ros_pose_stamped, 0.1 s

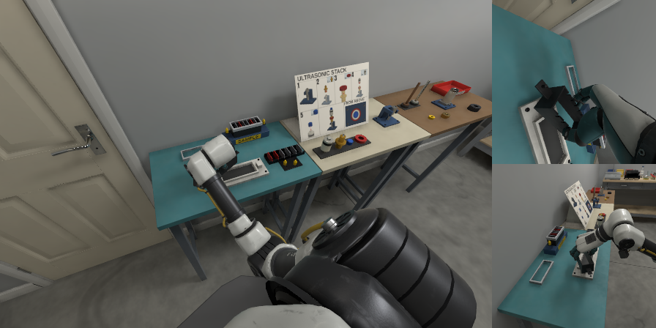R 512 -324 97, 7 -46 -89, 99 16 0, 46, tips 15 15 124, 24 77 125, 6 77 125, -10 42 56, -22 42 51. Base. Head -41 47. Camera 53 -56 653, 51 -45 -73, -66 -75 0
pose: {position: {x: 0.5117, y: -0.3241, z: 0.0973}, orientation: {x: 0.629, y: 0.740, z: -0.156, w: 0.182}}
gripper: {position: 0.0461}
thumb: {thumb_x: 0.0151, thumb_y: 0.0155, thumb_z: 0.1242}
index: {index_x: 0.0238, index_y: 0.0767, index_z: 0.1250}
middle: {middle_x: 0.0064, middle_y: 0.0766, middle_z: 0.1248}
ring: {ring_x: -0.0104, ring_y: 0.0420, ring_z: 0.0561}
little: {little_x: -0.0221, little_y: 0.0420, little_z: 0.0511}
base: {forward: 0.0000, left: 0.0000, turn_left: 0.000}
head: {pan: -0.721, tilt: 0.818}

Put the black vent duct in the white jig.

pose: {position: {x: 0.4997, y: -0.3488, z: 0.0966}, orientation: {x: 0.690, y: 0.682, z: -0.175, w: 0.167}}
gripper: {position: 0.0316}
thumb: {thumb_x: 0.0176, thumb_y: 0.0452, thumb_z: 0.1172}
index: {index_x: 0.0224, index_y: 0.0618, index_z: 0.1220}
middle: {middle_x: 0.0059, middle_y: 0.0618, middle_z: 0.1208}
ring: {ring_x: -0.0106, ring_y: 0.0422, ring_z: 0.0558}
little: {little_x: -0.0217, little_y: 0.0420, little_z: 0.0512}
base: {forward: -0.0001, left: 0.0000, turn_left: 0.000}
